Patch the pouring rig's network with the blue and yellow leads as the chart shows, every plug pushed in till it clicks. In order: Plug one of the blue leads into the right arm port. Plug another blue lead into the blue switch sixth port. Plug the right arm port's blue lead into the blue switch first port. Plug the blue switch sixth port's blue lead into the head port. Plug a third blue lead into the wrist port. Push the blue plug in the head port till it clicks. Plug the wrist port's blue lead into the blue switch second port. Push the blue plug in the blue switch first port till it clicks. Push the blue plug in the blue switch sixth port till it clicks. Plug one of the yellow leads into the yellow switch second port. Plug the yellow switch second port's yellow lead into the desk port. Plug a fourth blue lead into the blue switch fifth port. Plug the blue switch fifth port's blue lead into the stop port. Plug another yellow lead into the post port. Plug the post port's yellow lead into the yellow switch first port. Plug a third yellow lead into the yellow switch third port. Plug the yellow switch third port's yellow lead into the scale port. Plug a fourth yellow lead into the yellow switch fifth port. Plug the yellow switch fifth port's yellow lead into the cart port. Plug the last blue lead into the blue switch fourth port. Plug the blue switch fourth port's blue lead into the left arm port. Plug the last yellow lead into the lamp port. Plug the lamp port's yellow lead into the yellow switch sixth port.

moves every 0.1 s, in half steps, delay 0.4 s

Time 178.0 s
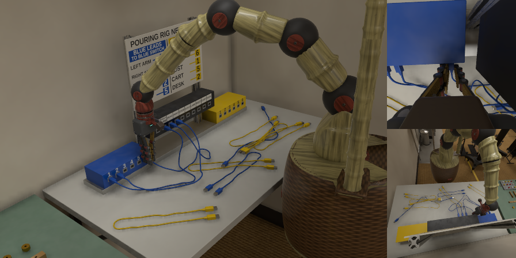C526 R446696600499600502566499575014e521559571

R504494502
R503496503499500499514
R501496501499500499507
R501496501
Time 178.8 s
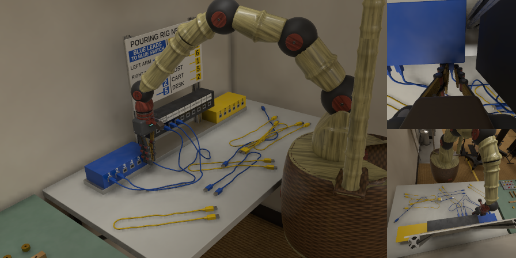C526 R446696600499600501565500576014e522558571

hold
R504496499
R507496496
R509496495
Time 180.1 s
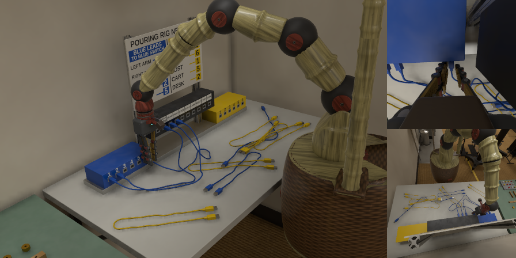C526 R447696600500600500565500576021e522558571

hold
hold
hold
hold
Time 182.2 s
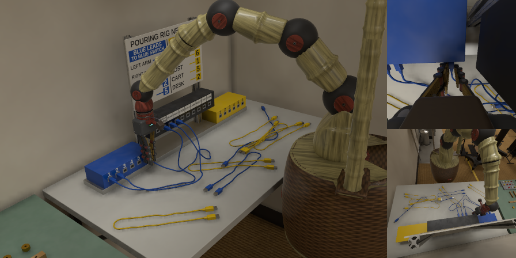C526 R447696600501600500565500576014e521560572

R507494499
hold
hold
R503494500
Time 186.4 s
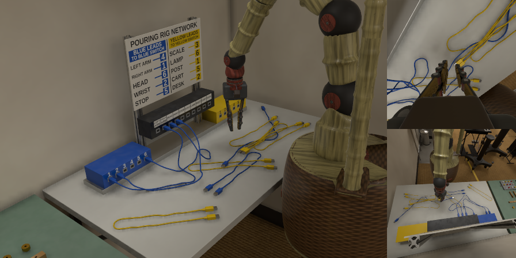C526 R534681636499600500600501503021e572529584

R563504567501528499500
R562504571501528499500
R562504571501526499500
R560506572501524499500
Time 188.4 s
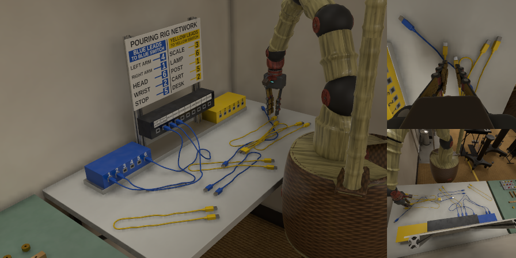C526 R582694694500600500580500440021e594550621

R499496496
hold
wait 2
R501502504500502500500
R501506513
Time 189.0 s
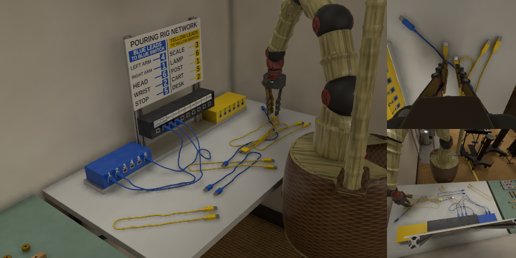C526 R582694694500600500580500440021e594550621

R501512521500504500500
R502516526500506500500
R504520527500506500500
R504518527
R502514523
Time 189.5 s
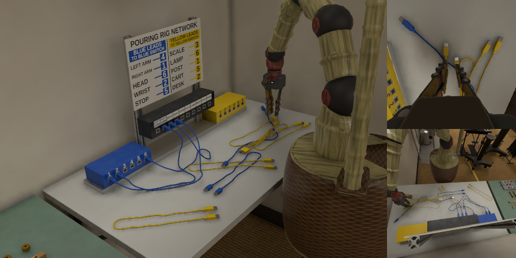C526 R582695695500600500579500439021e593552622

R502510514503502500500
R503504506
hold
R501496499500500500500
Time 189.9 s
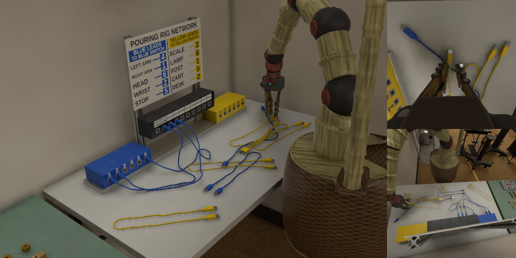C526 R582700701500600500577500436021e593557627

hold
hold
hold
R502496496500502500500
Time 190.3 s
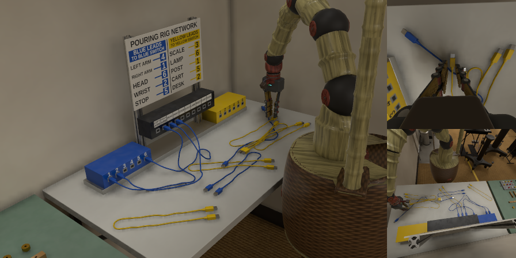C526 R583702703500600501576500436021e593559628

R503498494500506500500
R504502493500506500500
R503506494500504500500
R502508496
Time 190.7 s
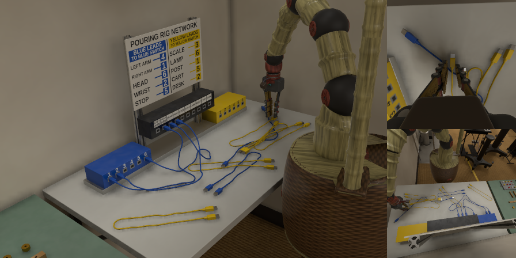C526 R583702704500600500576500435021e593560628

R500508497501502501500
R501506499
R503502497
R501498499
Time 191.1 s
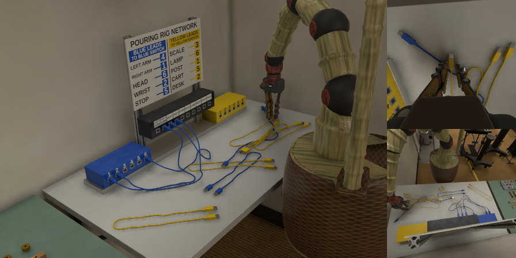C526 R583703703500600500574500433021e594560628

hold
R500496497500500500487
hold
hold
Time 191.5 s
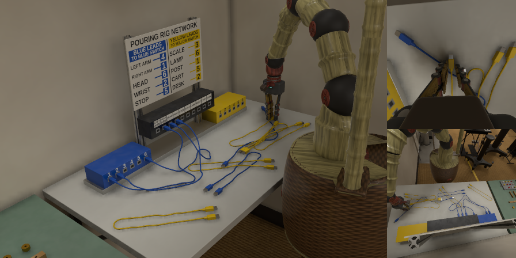C526 R583705703500600500574500432021e594561629

hold
hold
hold
hold
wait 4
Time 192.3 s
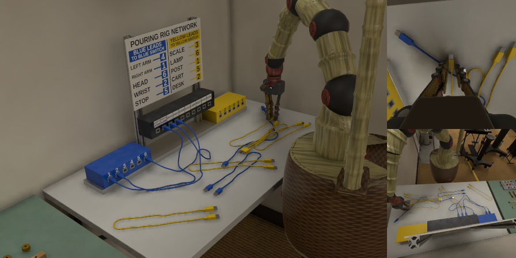C526 R583705703500600500574500432018e594561629

hold
hold
hold
hold
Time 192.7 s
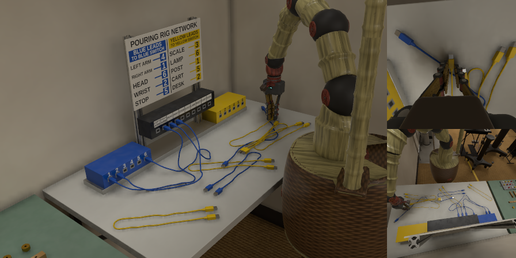C526 R583705703500600500574500432014e594561629

hold
R499480499500496500500
R497466497500490500500
R490452496501480499500
R486454491500472500500
R480460491500468500500
R475470491500466500500
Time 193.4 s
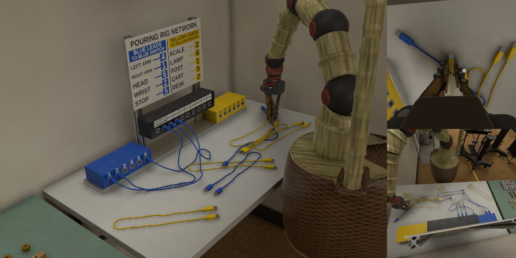C526 R583704703500600500574500433014e594561629

R471478489500464500500
R468480492500462500500
R469484491497462500500
R468486489499464501500
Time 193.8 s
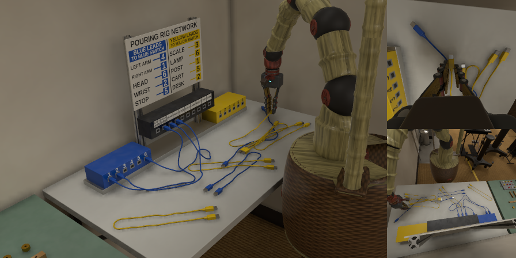C526 R580696702500600501585500447014e593555625

R466488491500464500500
R465488492501464501500
R463490491500464500500
R463492491500464500500
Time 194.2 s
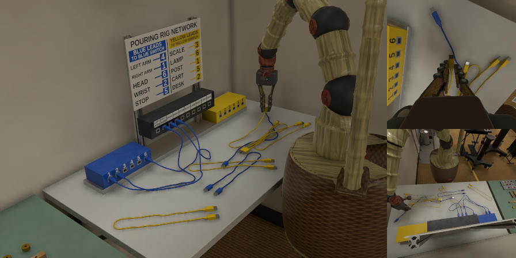C526 R574692701500600500596500471014e589553623

R465496489500464500500
R464496488501464501500
R465498486501464501500
R462498483500464500500
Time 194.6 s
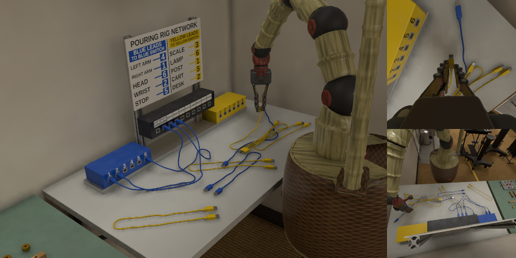C526 R566691699500600500600500496014e586552622

R461500482500464500500
R459500483500464500500
R459500486499464501500
R458500488499464501500
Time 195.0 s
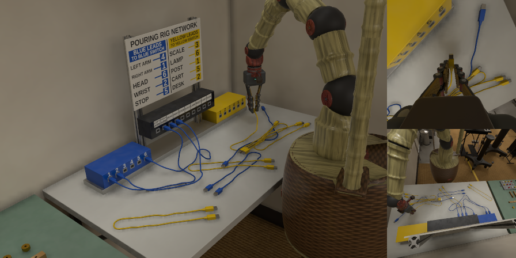C526 R558691697500600501598500522014e582552621

R455502490500464500500
R452502496501464501500
R448504503501464501500
R446504510501468501500
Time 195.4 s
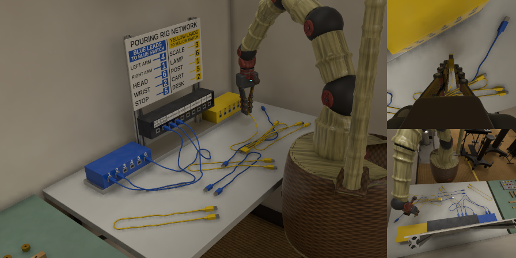C526 R550692694500600500589500546014e577553620

R456506512500476500500
R467504509500484500500
R484502504
hold
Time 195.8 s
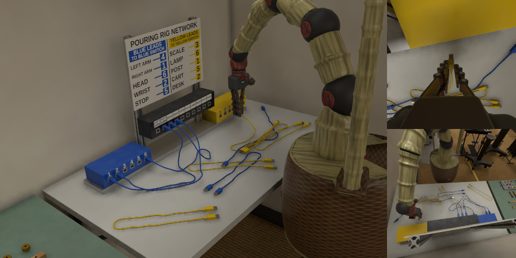C526 R540693694500600500574500567014e572555620

hold
hold
hold
hold
